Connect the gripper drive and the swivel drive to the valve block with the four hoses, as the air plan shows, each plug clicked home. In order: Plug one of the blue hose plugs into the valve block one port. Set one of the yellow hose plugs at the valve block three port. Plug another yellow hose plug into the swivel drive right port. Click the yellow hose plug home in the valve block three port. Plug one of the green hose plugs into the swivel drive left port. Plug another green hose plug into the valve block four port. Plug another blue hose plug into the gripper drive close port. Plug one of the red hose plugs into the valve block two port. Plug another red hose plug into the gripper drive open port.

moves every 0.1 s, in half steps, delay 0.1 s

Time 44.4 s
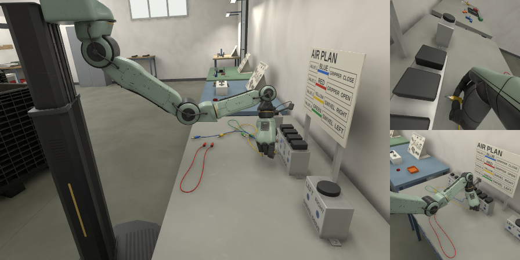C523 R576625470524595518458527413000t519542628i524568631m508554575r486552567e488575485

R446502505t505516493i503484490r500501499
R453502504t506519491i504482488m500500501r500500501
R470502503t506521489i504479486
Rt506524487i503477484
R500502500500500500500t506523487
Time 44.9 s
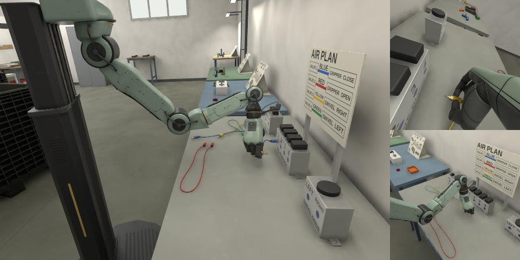C523 R564625472524595518458527413000t520542628i525568631m508555575r486552566e477586485

Rt505519490i504481487m500500499r500500499
Rt505515493i503484490m500500498
R500498500500498500500t504512495i502487492m500500499
R507498499497490494500m500500501
R516500497494482487500r500500501
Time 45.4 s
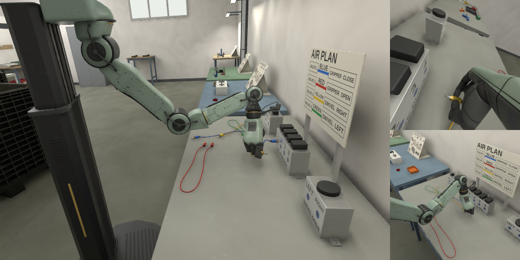C523 R565625472525595518460527412001t520542629i524568631m508555573r486552566e477586485

R519500497494478484500t504514494i503486492
R520498498497480484500
R511500498499488490500m500499501
R503500500499496496500t504513494
R500500500i500487492
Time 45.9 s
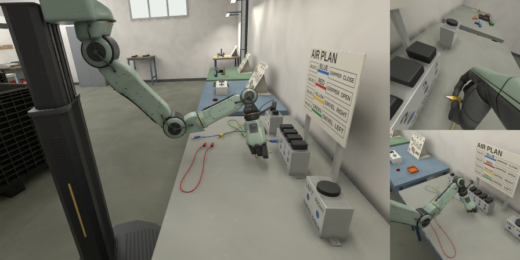C523 R569625471532593519477527407000t521542629i527568631m508554575r486552567e472590485

hold
Rt504512494
hold
hold
R511500498500498497500t503513495
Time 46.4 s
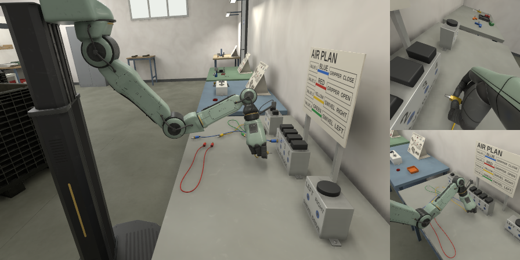C523 R569625471533593519477527406000t521541629i524568631m508554576r486552567e472591485

R521500497500494494500
R527498497500494494500
R527498497499494493500
R527498497499494493500
R524500497500496494500t503514494i503486491
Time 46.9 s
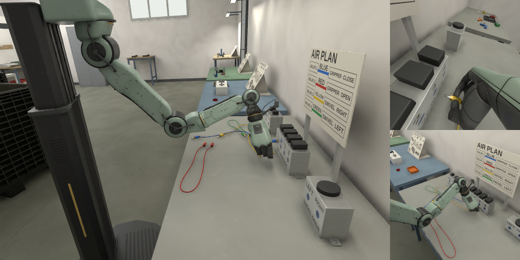C523 R576625470536591520483528405000t521541629i524568631m508554576r486552567e473589484

R521500497499498496500t503513495i503487492
R517500498
R513500499
R513498499
R511498498
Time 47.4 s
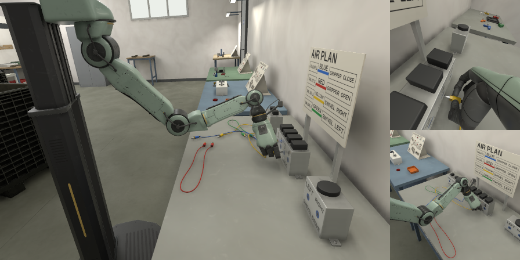C523 R581625470538590520485528405000t521542629i528568631m508554576r486552567e476587484

R511500498
R513500499t503513494i500486491
R516498499t505516492i501484489
R517498501t506518490i501481487
R518498500t508521489i504479485
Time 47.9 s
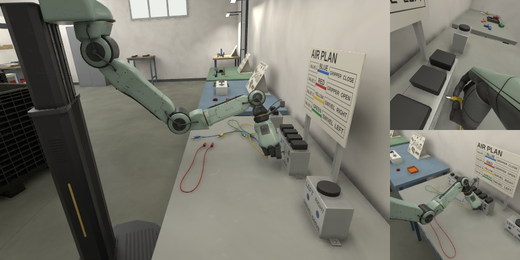C523 R583625469538590520485528405000t517542628i524568631m508554576r486552567e478585484

Rt509523487i505477483
Rt509526484i506476482
hold
hold
hold
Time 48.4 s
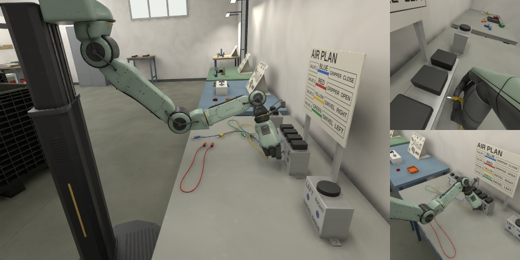C523 R583626469538590520485528405000t516543628i524568631m508554576r486552567e478585484

R516494499501504501500
R520494501501508501500
R523494501501508501500
R523494501500506503500
R525494501499506501500
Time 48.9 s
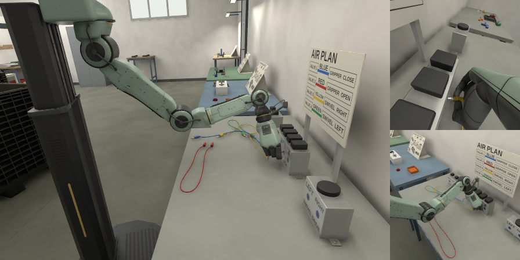C523 R584626469537591519480528406000t513544627i524568631m508554576r486552567e481583484

R525494504500506500500
R524492506500506500500t514523487
R522494504
R521496503
R518496502i505479485
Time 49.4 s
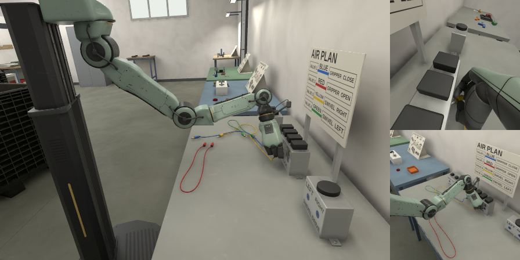C523 R587625469538591517476528407000t507547625i525565629m508554576r486552567e484580485

R514496501
R514498501t520523488i505478485
hold
hold
R517498501
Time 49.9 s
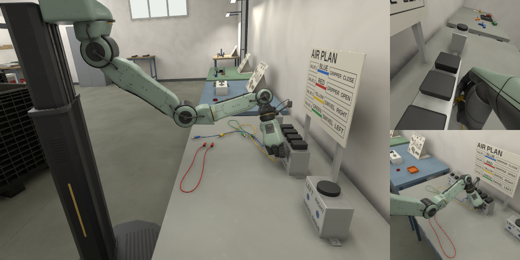C523 R587625469538591517475528407000t505547625i526563629m508554576r486552567e485578485

hold
hold
Rt520524488i505478484
R515496502501500501500t518524488r500499501
R513482502t516517492i503486490m500499503r501498503
R505466503499498501500t516501500i500503498m500499507r501497508
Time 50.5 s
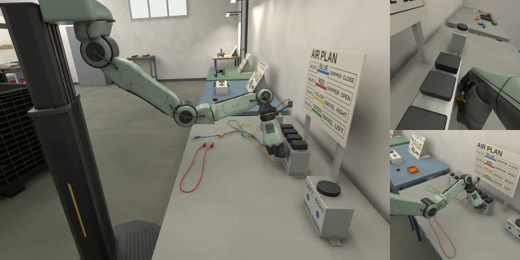C523 R587625469537591518475528407000t505547625i525563630m508554576r486552567e485578485

R484450503494490503500t513489504i498515500m500499512r500500509
R460438506490480504500t514486504i498516500m500500511r500498509
R438454523484470509500t511488503i497513500
R429466547479462513500t507495500i499505500
R435470571477460513500t503499499i500500501r500500501
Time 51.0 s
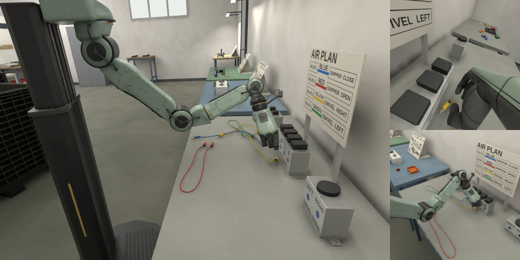C523 R577614473530594515492518402015t520533629i523581630m508553590r487548579e480584487

R441470585477460510500t501501499
R450474577480468507500i500498500
R464482556486476505500
R481492530493486504500
hold
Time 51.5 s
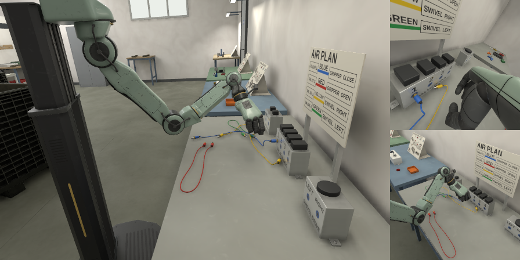C523 R564607490521598505521501402014t523533628i523579630m508553590r487548580e469591496

hold
hold
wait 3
R500500503
hold
hold
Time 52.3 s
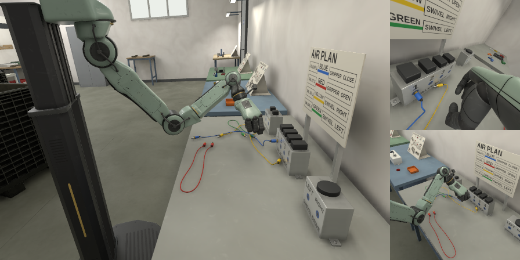C523 R564607491520598505521501402014t523533628i523579630m508553590r487548580e468592497

hold
R495502512500482500500
R491506526500460497500
R486508539502442496500
R485510549503428497500
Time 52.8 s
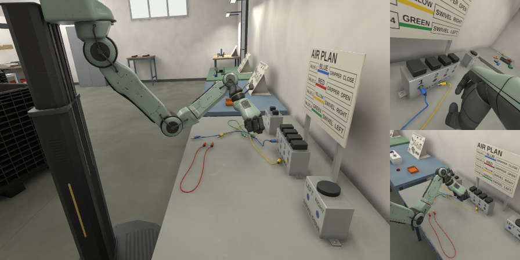C523 R563608494519598508536500407014t523533628i523579630m508553590r487548580e464594496

R483510553503422497500
R483512556504418496500
R484512557506418497500
R484512557506418497500
R484510557506418497500
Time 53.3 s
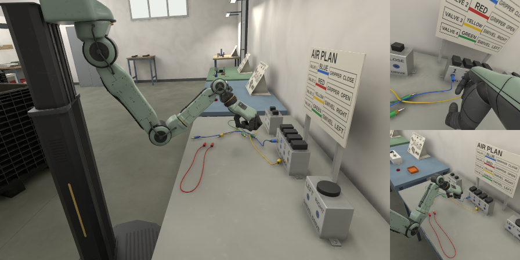C523 R558611511508597522593501462014t523533628i523579630m508553590r487548580e452602490

R483512556507418499500
R484512557508418500500
R485512559508418500500
R487514557507418502500
R486516556505418503500
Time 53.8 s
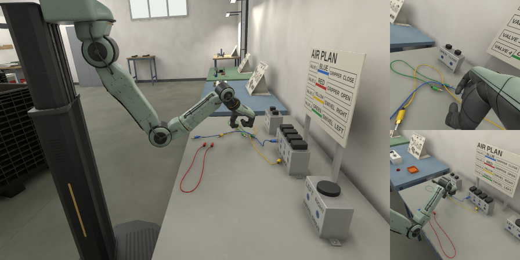C523 R553614526491596526595501531014t523533628i523579630m508553590r487548580e456601487

R487516555505420503500
R486518553505422503500
R487518549504426502500
R489518545503434503500
R488518540503440503500
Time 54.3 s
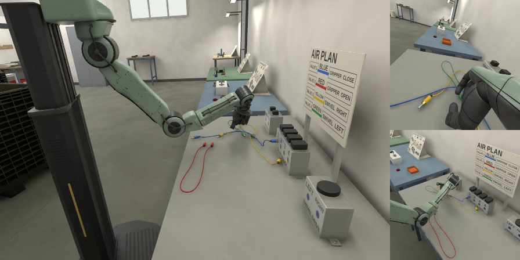C523 R548619540472595515547500588014t523533628i523579630m508553590r487548580e472590490

R489516536503448503500
R491514532501454501500
R493514528501456501500
R493512528501460501500
R493510525499464501500
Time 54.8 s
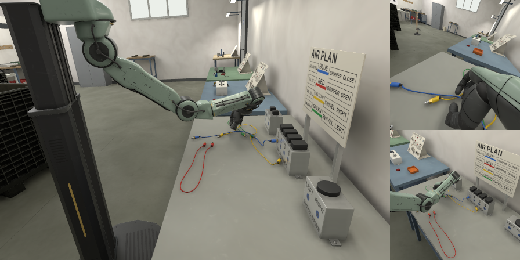C523 R545624550466594500499499600014t523533628i523579630m508553590r487548580e486574499

R495506515500476500500
hold
R500500500
R500500500500500500500
hold
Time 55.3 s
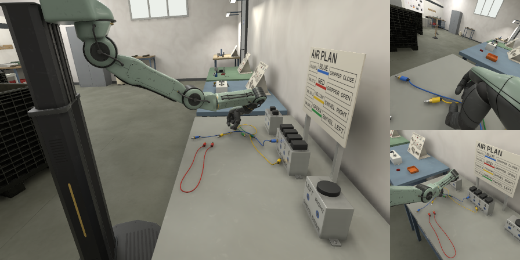C523 R544626553466594494481499598014t523533628i523579630m508553590r487548580e492565504

hold
hold
hold
hold
R486508496
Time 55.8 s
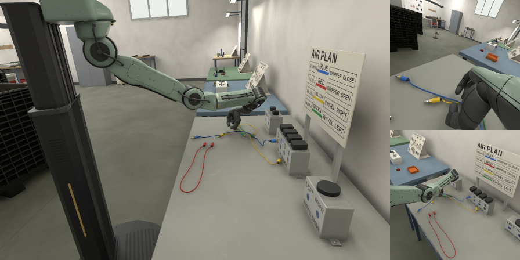C523 R544626553466594494480499598014t523533628i523579630m508553590r487548580e492565504

R469516493499500499500
R455524489
R450528489
R457534490499502501500
R469536493
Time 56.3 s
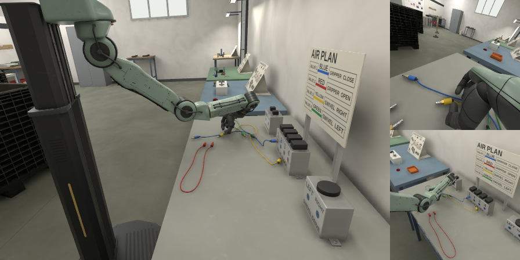C523 R534631551467594493481500598014t523533628i523579630m508553590r487548580e482578502

R482532495
R493524498500500500500
R499514499
hold
hold
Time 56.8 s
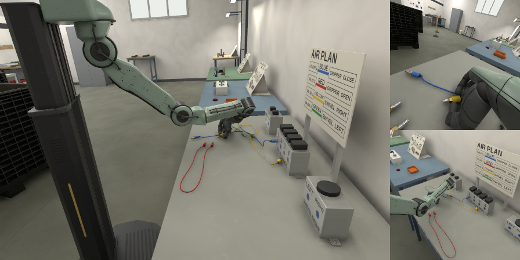C523 R531637550467594494481500598014t523533628i523579630m508553590r487548580e478583501

hold
Ri500501501
hold
Ri500501502
hold
Rt500501500i500500501
R500504500t500505500i500496501
hold
Ri499500500
R500504497
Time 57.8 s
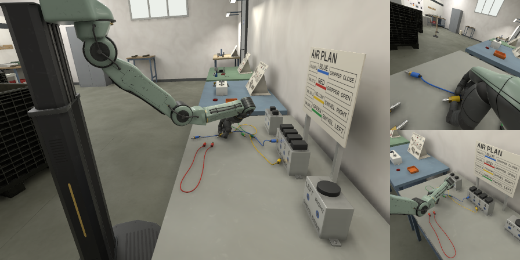C523 R531637550467594494481500598008t523537628i524577630m508553590r487548580e478583501

Rt500501500
Rt500501500i500501501
Rt500501500
Rt500502500
hold
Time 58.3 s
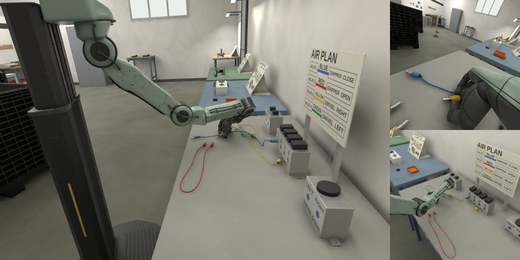C523 R531637550467594494481500598007t523539629i524578630m508553590r487548580e478583501

hold
hold
hold
hold
R501502499t500496500
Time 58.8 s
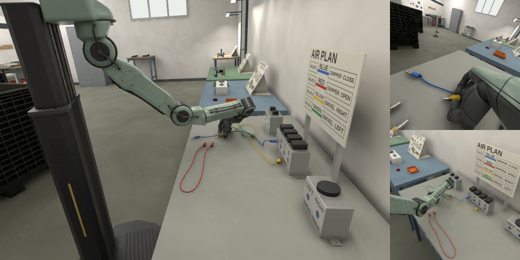C523 R531637550467594494481500598006t523541629i524579630m508553590r487548580e478583501

Rt500503497i500494498m500500498r500500498
Rt500498500i500499501m499500500r500501500
Rt499502501i500497501r500500501
Ri500497501m500500501r500500501
Rt500502501i500496501
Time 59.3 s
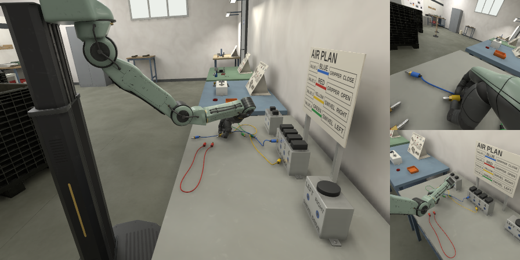C523 R531637550467594493481500598005t522540628i524576630m507553590r487549580e478583501

R499502499t500503500i500496500
Rt500501499i500498499
Rt501511494i502489495m500500497r500500498
Rt503520488i504480489m500499496r500500496
Rt504524485i505477486
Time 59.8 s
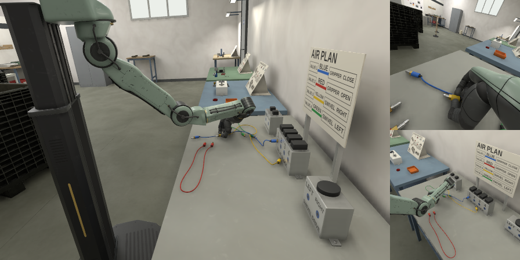C523 R531637550467594493481500598000t522544628i524572629m508553588r487549579e478583501

Rm500500496r500500496
Rt503524486i505477486m500500496r500500497
Rt502522487i504479487m500500496r500500497
R501496499t503524485i505476485m500500496r500501497
R501484499m500500496r500501497
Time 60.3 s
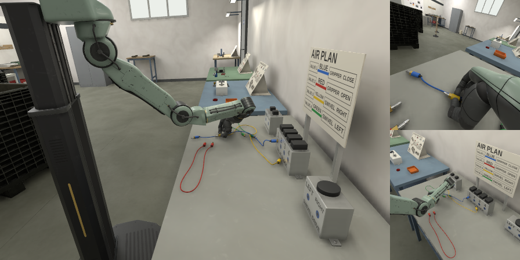C523 R531637550467594493481500598000t523545628i525572630m508552582r487549573e478583501

R502468490500508500500t502521487i504478487m500500496r500501497
R503454470500520500500t501518490i503481490m500500497r500501497
R506446452500534500500t501514492i503485492m500500497r500501497
R506444435500546500500t501515491m500501498r500501497
R509446423499554501500t502518489i502482489m500502499r500501498
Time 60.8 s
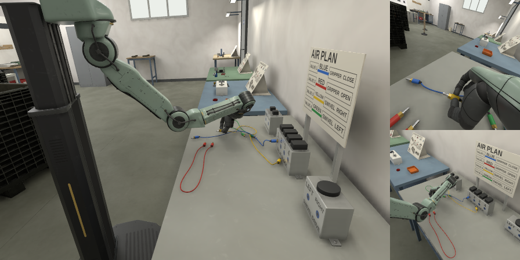C523 R532626542467594500501501600000t523545628i526571631m508552576r487551568e474587496

R511452410500560503500t502520487i502480487r500501499
R511458399501564501500t503523486i504478486r500501500
R512472390500566500500t503525484i504476484
R513486386499566501500
R513496386499564501500i505476484
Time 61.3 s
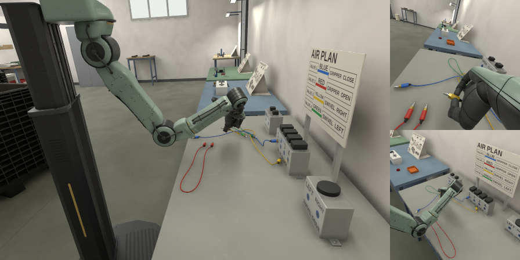C523 R535615516473594519557500582000t523545628i524571631m508554575r486552567e461598481

R513500386499562501500
R513502386499562501500
R513500386499562501500
R513500386497562500500
R513500386497564500500
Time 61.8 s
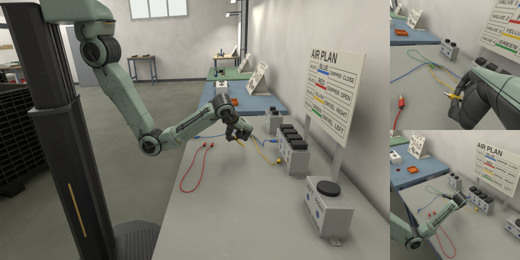C523 R540614482489594532595501530000t523545628i524571631m508554575r486552567e447604470

R512502387499564501500
R512502387497562500500
R513500386497562500500
R513498389499564499500
R513500389497564500500
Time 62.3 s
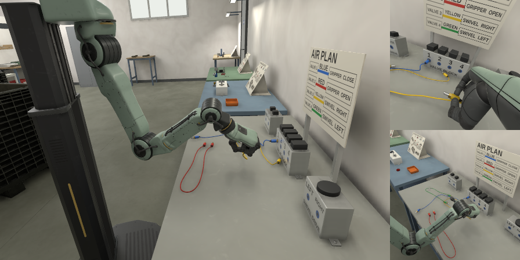C523 R544614454507594533597502476000t523545628i524571631m508554575r486552567e442606467

R512502387497564500500
R513502389497564500500
R513500389497564500500
R513498392497564500500
R512502390497564500500
